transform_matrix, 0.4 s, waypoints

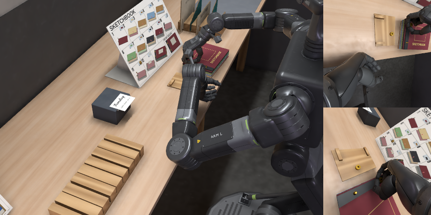R 495 -310 40, -1 0 -100, 80 60 -1, 0, tips 18 37 104, 20 53 106, 7 45 63, -10 42 57, -22 41 51. L 321 -135 89, -57 -73 -38, -57 1 82, 18, tips 15 -30 125, 21 -64 126, 4 -63 126, -12 -64 122, -27 -66 109. Base. Camera 5 1027 1016, 33 -68 -66, -90 -43 0
right matrix: -0.599 0.801 -0.008 0.495 0.801 0.599 -0.004 -0.310 0.001 -0.009 -1.000 0.040; gripper: 0.000; thumb: 0.018 0.037 0.104; index: 0.020 0.053 0.106; middle: 0.007 0.045 0.063; ring: -0.010 0.042 0.057; little: -0.022 0.041 0.051
left matrix: 0.597 -0.568 -0.567 0.321 -0.683 0.011 -0.730 -0.135 0.421 0.823 -0.382 0.089; gripper: 0.018; thumb: 0.015 -0.030 0.125; index: 0.021 -0.064 0.126; middle: 0.004 -0.063 0.126; ring: -0.012 -0.064 0.122; little: -0.027 -0.066 0.109
base: 0.000 0.000 0.000

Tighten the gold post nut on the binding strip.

right matrix: -0.034 0.999 -0.003 0.496 0.999 0.034 -0.002 -0.311 -0.002 -0.003 -1.000 0.040; thumb: 0.018 0.044 0.102; index: 0.020 0.046 0.103; middle: 0.007 0.044 0.064; ring: -0.010 0.043 0.056; little: -0.021 0.041 0.051
left matrix: 0.597 -0.568 -0.566 0.321 -0.683 0.010 -0.730 -0.135 0.421 0.823 -0.382 0.089; gripper: 0.019; index: 0.021 -0.063 0.126; middle: 0.004 -0.064 0.126
base: 0.000 0.001 0.001
